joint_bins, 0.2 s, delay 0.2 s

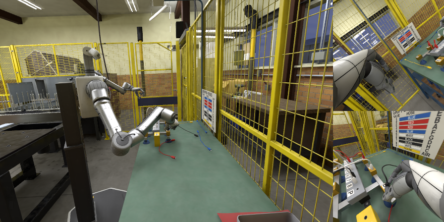R joints 5 46 -5 122 73 -65 28, 529 -266 953, -15 61 -78, 97 24 0, 2, tips 18 37 122, 19 63 124, 7 49 68, -11 46 60. L joints 41 104 -73 104 20 29 63, 579 474 1112, 37 -31 -88, -67 56 -48, 13, tips 16 -30 122, 18 -71 123, 7 -47 81, -11 -44 72. Torso joints 791. Base. Camera -1 -1358 1369, 42 88 -22, 90 -44 -4

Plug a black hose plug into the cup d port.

128 128 128 128 128 128 128 0 128 130 127 128 125 127 128 128 128 128 128 128 128 128 128 128 128 128 128 31 128 128 128 128 128 128 128 128 128 128 128 128 128 128 128 128
